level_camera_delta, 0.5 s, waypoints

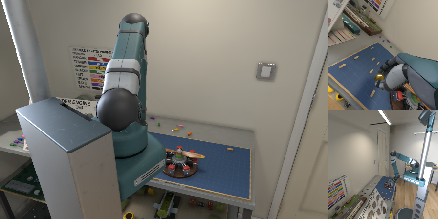R -121 690 904, -11 99 2, 20 0 98, 20, tips 15 29 124, 24 63 126, 7 63 126. Base. Camera 794, 0 47 89, 100 1 0

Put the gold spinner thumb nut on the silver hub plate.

R636469503500541499485t502513497i499492498m500494498 B500500500
